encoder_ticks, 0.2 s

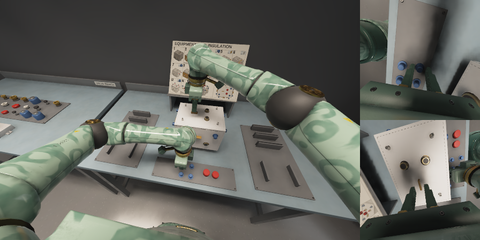R joints 93 -6 -83 47 122 -116 0, 559 25 223, 1 -1 -100, -100 0 -1, 22. L joints 65 21 -91 101 93 -103 24, 379 49 19, 0 1 -100, 100 0 0, 28. Torso joints 391. Base. Camera 128 14 574, 69 12 -71, 18 -98 0
3110,1984,1107,2579,3435,729,2051,22,2792,2286,1017,3200,3106,876,2324,28,391,0,0,2048

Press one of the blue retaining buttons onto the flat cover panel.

3110,1984,1107,2578,3435,729,2050,22,2789,2290,1020,3201,3101,882,2318,0,391,0,0,2048
